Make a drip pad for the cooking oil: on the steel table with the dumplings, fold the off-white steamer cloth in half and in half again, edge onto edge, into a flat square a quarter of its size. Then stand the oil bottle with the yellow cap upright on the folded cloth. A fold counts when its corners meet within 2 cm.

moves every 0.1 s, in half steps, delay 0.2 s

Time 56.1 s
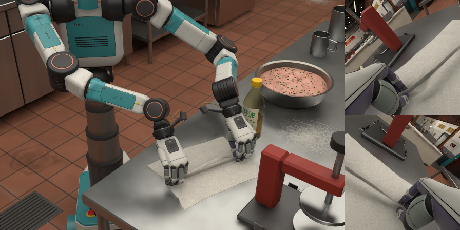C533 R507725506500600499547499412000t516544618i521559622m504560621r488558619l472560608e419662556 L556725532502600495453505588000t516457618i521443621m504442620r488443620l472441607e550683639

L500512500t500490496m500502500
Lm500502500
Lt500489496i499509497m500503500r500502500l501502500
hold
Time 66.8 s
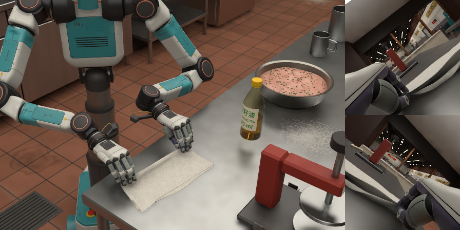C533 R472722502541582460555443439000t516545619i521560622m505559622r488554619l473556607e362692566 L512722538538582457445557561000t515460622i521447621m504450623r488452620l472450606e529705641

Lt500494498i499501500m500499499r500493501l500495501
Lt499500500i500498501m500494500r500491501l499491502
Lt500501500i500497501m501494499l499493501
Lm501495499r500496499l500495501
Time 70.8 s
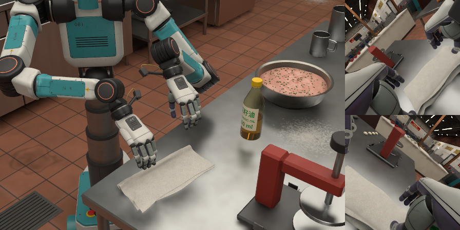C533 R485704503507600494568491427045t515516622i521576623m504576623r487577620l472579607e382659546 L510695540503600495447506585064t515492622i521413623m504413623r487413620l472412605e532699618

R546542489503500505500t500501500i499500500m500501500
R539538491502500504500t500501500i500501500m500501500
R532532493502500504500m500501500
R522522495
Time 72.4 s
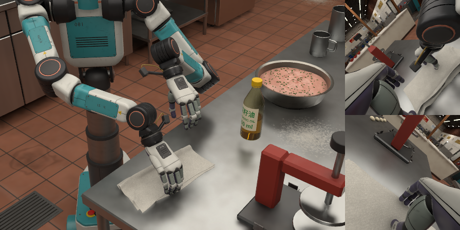C533 R502724500500600500569500427043t515519622i521576623m504576623r487577620l472579607e411665553 L510695540503600495447506585064t515492622i521413623m504413623r487413620l472412605e532699618

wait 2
Rm500499500
hold
R500506500
Rt500499500i500501500m500501500r500501500l500501500
R497506500m500502500
R496506502t501498500m500503500
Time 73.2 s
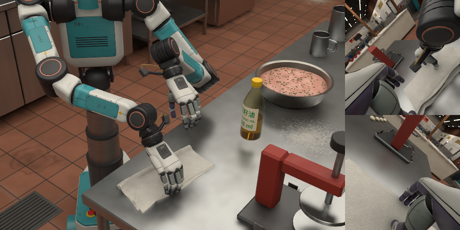C533 R502724500500600500569500427043t515519622i521576623m504576623r487577620l472579607e412665554 L509695540503600495447506585064t515492622i521413623m504413623r487413620l472412605e532699618

Rt501497501i500502500m501504500r500502500l500501500
R495506503
Rt500494501i500503500m500505500r500503500l500502500
R496506505i500501500m500503500r500501500
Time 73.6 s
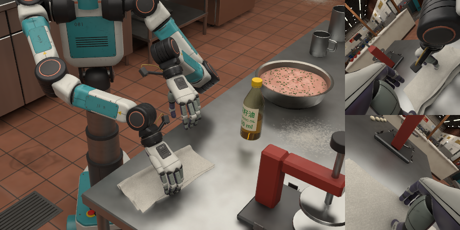C533 R502724500500600500569500427044t515519622i521578623m504578623r487579620l472580607e411665553 L509695540503600495447506585064t515492622i521413623m504413623r487413620l472412605e532699618

Rt500491501i500503500m500503500r500503500l500503499
R496504502t501491500m500501500r500502500
hold
R497506500t501494500m500499500
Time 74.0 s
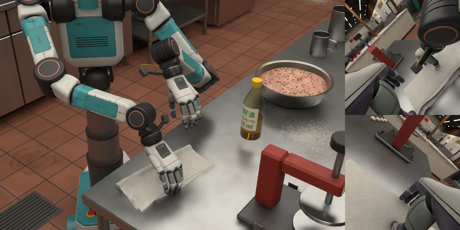C533 R501724501500600500569500427051t515515622i521580623m504582623r487581620l472583606e410665553 L510695540503600495447506585064t515492622i521413623m504413623r487413620l472412605e532699618

hold
Rt500497501
Rt500498501
Rt500499501
R497504500
R497500500t500499500
R497492500t500501500i500499500m500499500r500498500l500498500
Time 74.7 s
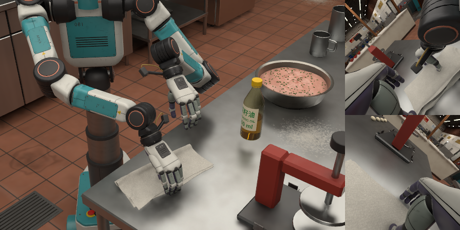C533 R501724501499600500569500427055t515511622i521582623m504581623r487582620l472584606e410665553 L510695540503600495447506585064t515492622i521413623m504413623r487413620l472412605e532699618

R499484502500502500500t500505500i500496500m500495500r500495500l500495501
R497480503l500497501
R498488506502504501500t500505500i500496500l501500500
R498496506502506501500i500497500l501498500
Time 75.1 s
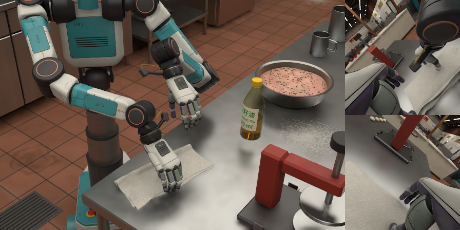C533 R501722501499600500568501427050t515514622i521579623m504579623r487579620l472580607e409664553 L510695540503600495447506585064t515492622i521413623m504413623r487413620l472412605e532699618

R499500507502506501500t500502500
R499504507503504503500t500498500
R498512506502502501500t500503499i500497500m500498500
R497518503500502500500t500502500i499500500m499500500
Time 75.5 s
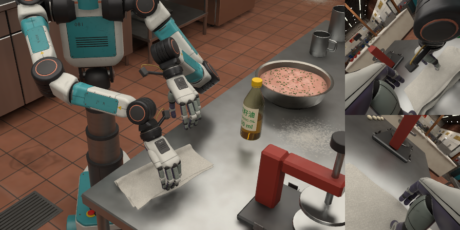C533 R500721502498600502565502424044t515517622i521576623m504577623r487577620l473578607e409664552 L510695540503600495447506585064t515492622i521413623m504413623r487413620l472412605e532699618

R499516502i500501500
R502512501
hold
hold
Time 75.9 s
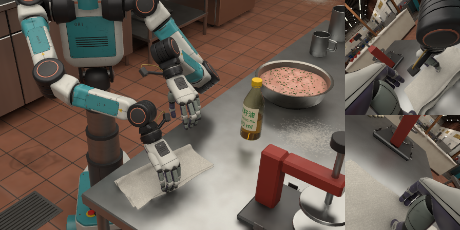C533 R500724503498600502564503424041t515519622i521575623m504575622r487577620l473578607e410665553 L509695540503600495447506585064t515492622i521413623m504413623r487413620l472412605e532699618

Rm501502501
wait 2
R499510502t500501500i500502500
Rt499499500i500503500m500504502r500501500l500501500
R497508503501500498500i500504500
Rm500505502l500501500
R496510505t500497499m500506501r500501500l500502500
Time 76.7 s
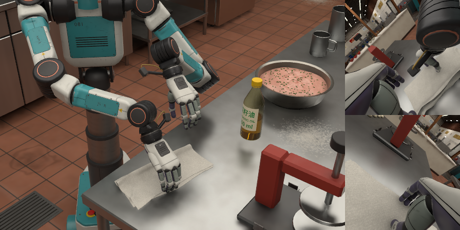C533 R500724503498600501564502423042t515519622i521576623m504575622r487577620l473578607e410666553 L509695540503600495447506585064t515492622i521413623m504413623r487413620l472412605e532699618

R496510505i500500499
R496510505t500496500i500501500m500507501r500502500l500502500
Rt500496500i500502500m500508500r500503500l500502499
R496510505t500498501m500509501
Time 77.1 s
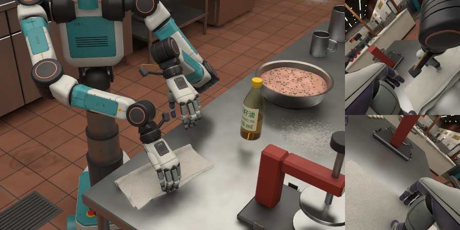C533 R500724503499600501564501423046t515517621i521579623m504577623r487578620l473580607e408666553 L509695540503600495447506585064t515492622i521413623m504413623r487413620l472412605e532699618

hold
R496510502m500507501
Rt501498500
Rt501497500
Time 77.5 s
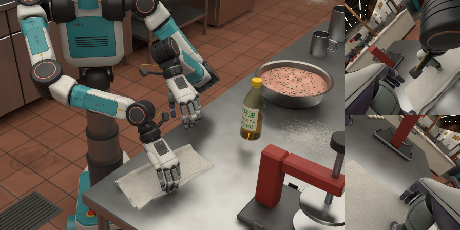C533 R500724504499600501564501423050t515516622i521581623m504581623r487581620l473582606e408666553 L509695540503600495447506585064t515492622i521413623m504413623r487413620l472412605e532699618

Rm500505501
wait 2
Rt500497501
R497508500502500501500
R496508502t500496501i500501500r500501500l500501500
Rt500495500m500505501
R495510503t500494500i500502500m500506501r500502500l500502499
Rt500494500
R495510503t500494500i500502500m500507500r500502500l500502499
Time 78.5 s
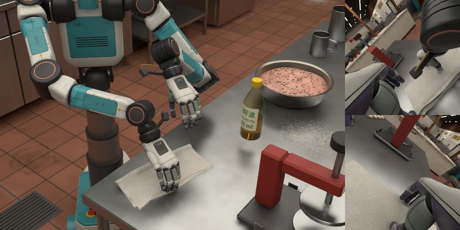C533 R499724504499600501564501424053t515514622i521581623m504583623r487582620l473583606e407666553 L509695540503600495447506585064t515492622i521413623m504413623r487413620l472412605e532699618

Rt500495500
R495510503t500495500i500502500m500507500r500502500l500502499
hold
R496508502
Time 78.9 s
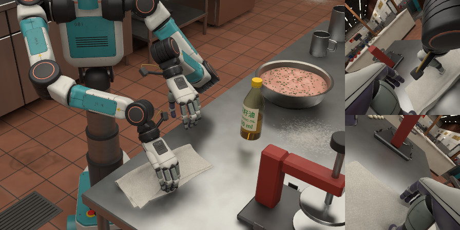C533 R499724504500600501564501424060t515510622i521583623m504585623r487584620l473585606e407667552 L509695540503600495447506585064t515492622i521413623m504413623r487413620l472412605e532699618

Rt500501500i500497500m500501500r500498500l500498501
Rt500508500i500494500m500497500r500494500l500495502
Rt501514499i500491500m500495500
Rt501514499i500492500m500494500l500496501
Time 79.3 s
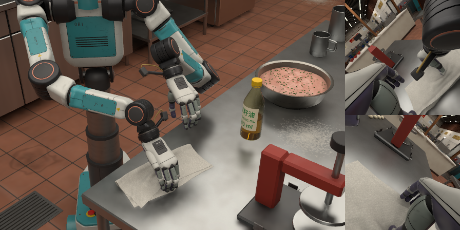C533 R499724505499600501564501424061t515509622i521583623m504587623r487584620l472585605e406667552 L509695540503600495447506585064t515492622i521413623m504413623r487413620l472412605e532699618

Rt500507499i500496500r500497500l500496501
Rt500501500r500496500l500496501
Rt500497500m500497500r500495500l500496501
Rl500497501
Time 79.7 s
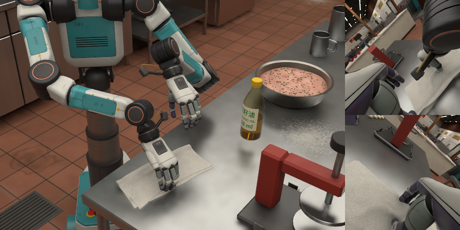C533 R499724504499600501564501424043t516521621i521576623m504582622r487578620l472579607e406667552 L509695540503600495447506585064t515492622i521413623m504413623r487413620l472412605e532699618

R500500500500500500500i500499500m500497501r500497500l500497500
Rt500500501i500498500m500497501r500497500l500497500
Ri500497500r500497500
Rt500502500m500497500r500497500l500498500
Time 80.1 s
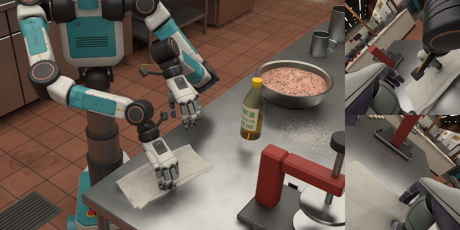C533 R499724504500600501564501424044t516519621i521575623m504579623r487574620l472575608e406667552 L510695540503600495447506585064t515492622i521413623m504413623r487413620l472412605e532699618

R500500500500500500500t500502500i500497500m500497500r500497500l500498500
Rt500503500m500497500l500497500
Ri500498500m500497500r500498500
Rt500503500i500498500r500498500l500497500
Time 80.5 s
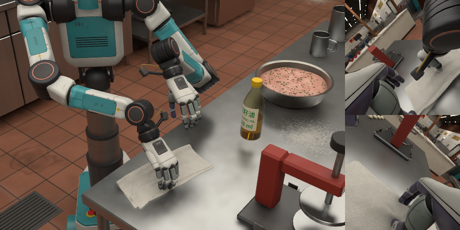C533 R499724504500600501564501424039t516520622i521572623m504576623r487570620l472572607e406667552 L510695540503600495447506585064t515492622i521413623m504413623r487413620l472412605e532699618

Ri500497500m500498500r500498500
R499502502t500501500i500499500m499500500r501500500l500500501
R497506503502500501500t499494500i500507500m500505500r500508500l500508500
R497508503t499488500i500515500m500512500r500512500l500515498
Rt500486500i500516500m500513500r500517500l500515497
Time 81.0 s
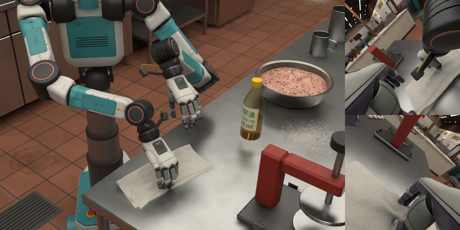C533 R499724504500600501564501424034t516523622i521569623m504574623r488568620l472570608e406667552 L510695540503600495447506585064t515492622i521413623m504413623r487413620l472412605e532699618

Rt500487500i500514499m500512500r500513500l500511497
R497508500t500490500i500509499m500509500l500506498
R497506500i500506499m500507500
Rt500494500m500505501
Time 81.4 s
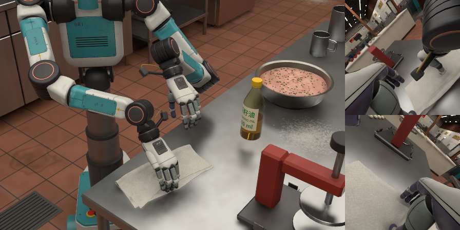C533 R499724505499600501564501424062t515510622i521587623m504586622r488586620l472587605e406667552 L509695540503600495447506585064t515492622i521413623m504413623r487413620l472412605e532699618

R499500502i500497500m500502501l500502499
R499492502t500503501i500492501m500498501r500496500l500499501
R498478499t501512500i500489501m500495500r500493500l500495502
R497458497t501519499i500488501m500493500l501493502e493466484
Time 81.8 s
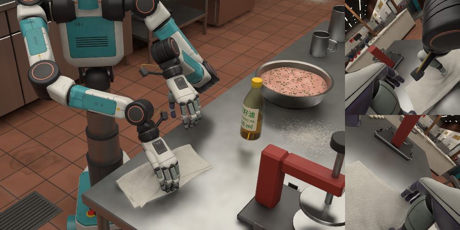C533 R499724505499600501564502424070t515504622i521589622m504589623r488587620l472589604e406667552 L510695540503600495447506585064t515492622i521413623m504413623r487413620l472412605e532699618

R486452491t500499500i500504500m500501500r500504500l500501500e481456479
R469458482m500503500l500504499
R449468471
R434478458
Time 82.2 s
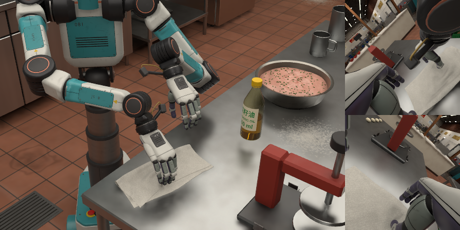C533 R496716503499600501564501424054t515515622i521582623m504585623r487584620l472585605e404661549 L510695540503600495447506585064t515492622i521413623m504413623r487413620l472412605e532699618

R426484451
R422486450498500499500e441488487
R422484450
R423486452
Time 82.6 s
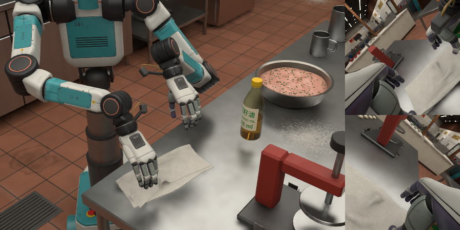C533 R481711494499600501564501424064t515508622i521587623m504587623r487588620l472588605e392659546 L510695540503600495447506585064t515492622i521413623m504413623r487413620l472412605e532699618

R438490462
R458492473
R477494486
R491498495
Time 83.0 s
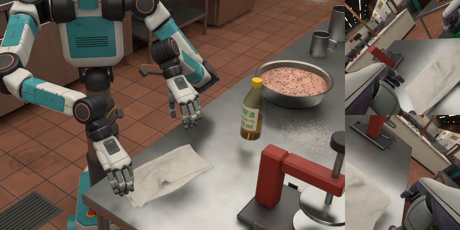C533 R466709484500600501564501424064t515508622i521587623m504587623r487588620l472588605e380657545 L509695540503600495447506585064t515492622i521413623m504413623r487413620l472412605e532699618

hold
hold
hold
R505502504t500504500i500497500m500496500r500498500l500497501 L504506495t500497500i500504500m500503500r500503500l500503501
R511504509t500506500i500496500m500495500r500496500l500496501 L509516489500498500500t500495500i500506500m500505500r500504500l500504501
